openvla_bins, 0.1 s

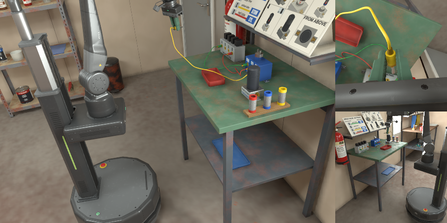R 47 -446 1485, 25 73 63, -66 -35 67, 14. Base. Camera 1570, -11 -83 -54

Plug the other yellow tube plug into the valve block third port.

137 125 139 130 134 130 0 128 128 128
